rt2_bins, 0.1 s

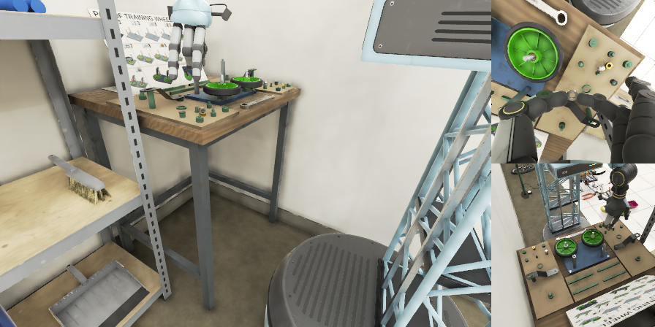R 620 12 916, 0 0 -100, -39 92 0, 14, tips 0 -21 158, 30 100 173, 0 16 160, -30 101 173. Base. Camera 146 586 1012, 40 -78 -49, -88 -48 3

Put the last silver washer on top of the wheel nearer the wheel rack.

0 125 113 127 128 128 126 255 128 128 128 128 128 128 128 128 128 128 128 128 128 128 128
